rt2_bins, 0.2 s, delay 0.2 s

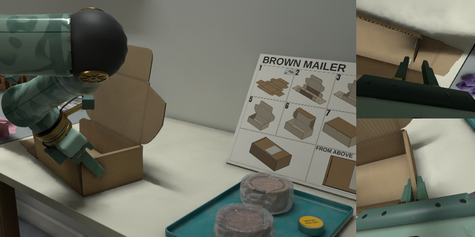R 464 -69 837, 61 10 -79, 15 -99 0, 9. L 432 198 885, 10 1 -99, -23 97 -1, 32. Base. Camera 220 -890 1196, 46 84 -28, 88 -47 0

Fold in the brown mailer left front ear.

0 128 127 128 128 128 128 255 131 135 129 121 136 146 190 128 128 128
